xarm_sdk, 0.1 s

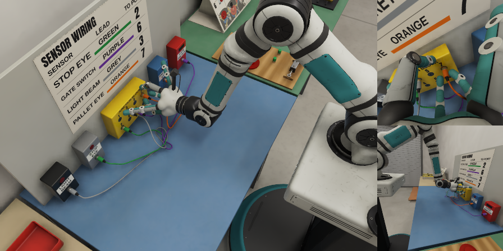R 706 69 119, 97 -5 -25, -25 -15 -96, 41, tips 0 -28 147, 113 -37 129, 17 23 146, -16 23 146, -111 -36 131. Base. Camera 207 618 958, 30 -49 -82, -86 -51 -1
arm.set_servo_cartesian([706.0, 69.0, 119.1, -104.6, -9.1, -90.7])
arm.set_gripper_position(220)
arm.move_thumb(0.0, -28.5, 146.6)
arm.move_index(112.9, -36.5, 129.1)
arm.move_middle(16.6, 23.3, 146.4)
arm.move_ring(-16.5, 22.9, 146.5)
arm.move_little(-110.7, -35.6, 131.2)
base.move(0.0, 0.0, 0.0)

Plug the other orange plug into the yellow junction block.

arm.set_servo_cartesian([701.5, 71.4, 126.0, -104.6, -9.1, -90.7])
arm.set_gripper_position(221)
arm.move_thumb(0.0, -28.6, 146.6)
arm.move_index(113.0, -37.0, 129.5)
arm.move_middle(16.8, 23.4, 146.4)
arm.move_ring(-17.1, 22.8, 146.2)
arm.move_little(-114.1, -36.8, 127.7)
base.move(0.0, 0.1, 0.0)
